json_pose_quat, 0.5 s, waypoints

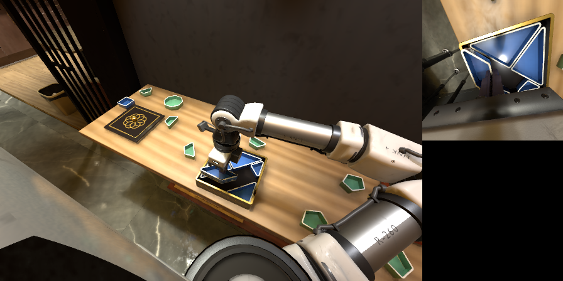R 524 145 83, 0 0 -100, 100 -2 0, 2. Base. Head 28 48. Camera 239 37 554, 59 31 -74, 47 -88 0
{"arm": {"position": [0.524, 0.145, 0.083], "rotation": [0.001, 0.713, 0.701, 0.002], "gripper": 0.002}, "base": [0.000, 0.000, 0.000], "head": [0.491, 0.839]}

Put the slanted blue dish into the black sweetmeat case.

{"arm": {"position": [0.518, 0.138, 0.075], "rotation": [0.001, 0.698, 0.716, 0.002], "gripper": 0.000}}
